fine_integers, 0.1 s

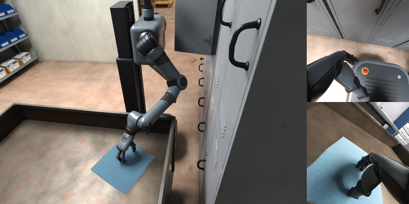R 12 -587 613, -1 -1 -100, -50 -86 2, 67, tips 17 1 124, 27 85 125, 6 85 125, -13 40 67. L 153 178 442, -32 -65 -69, -65 -38 66, 96, tips 17 13 122, 29 -106 123, 6 -107 125, -18 -107 121. Camera 328 -1198 1501, -18 77 -62, 98 19 -6
1229,-58691,61276,30185,-8123,-39,6735,1670,112,12369,2700,8463,12465,560,8530,12475,-1310,4022,6683,15348,17775,44187,21076,-10032,-97,9600,1709,1265,12197,2908,-10620,12340,560,-10703,12462,-1799,-10703,12098

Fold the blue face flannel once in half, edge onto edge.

1201,-58774,60910,30256,-8134,-78,1824,1918,3862,11966,2595,6701,12317,560,6831,12118,-1310,4022,6437,15346,17749,44198,21082,-10035,-101,9600,1710,1265,12197,2908,-10620,12340,560,-10703,12462,-1799,-10703,12098
